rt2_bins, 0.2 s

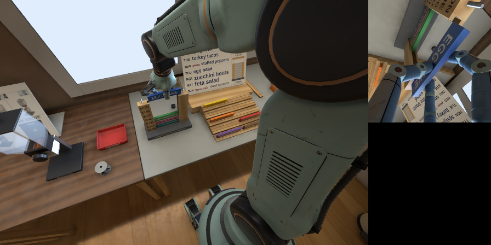R 478 61 270, 28 -4 -96, 96 -10 28, 35, tips 0 -3 143, 31 19 147, -32 19 147. Base. Camera 40 179 692, 52 -25 -82, -43 -90 0

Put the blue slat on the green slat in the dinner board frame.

0 132 130 126 128 128 128 219 128 128 128 128 128 128 128 128 128 128 128 128
